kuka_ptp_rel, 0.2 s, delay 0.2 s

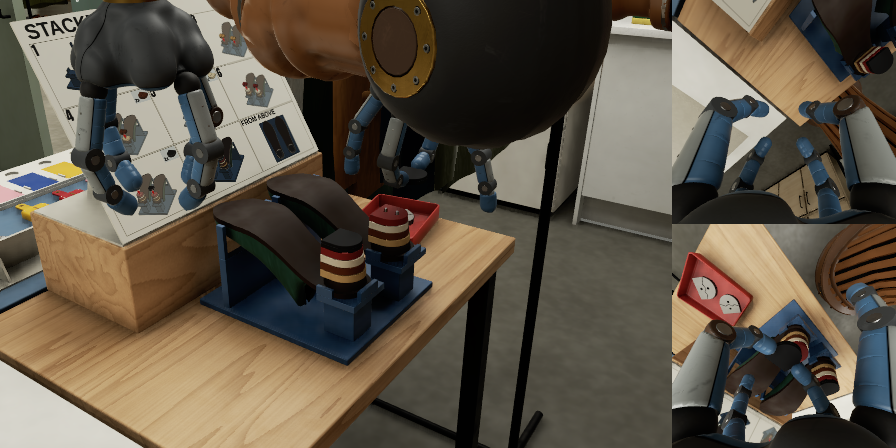R joints 13 -20 -1 112 1 -86 -101, 402 -304 176, 10 0 -99, 2 100 0, 37, tips 0 -27 162, 116 0 177, 0 29 162, -89 0 184. L joints -32 5 8 101 -1 -106 108, 530 40 268, 0 0 -100, -10 -99 0, 65, tips 0 42 179, 42 0 179, 0 -42 179, -42 0 179. Torso joints 801. Camera 59 504 529, 45 -78 -44, -87 -49 -1

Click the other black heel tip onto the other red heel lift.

R: PTP_REL {A1 -0.23, A2 0.40, A3 -1.02, A4 -1.22, A5 -0.62, A6 0.48, A7 2.14}
R: GRIP(22.0)
L: GRIP(64.8)
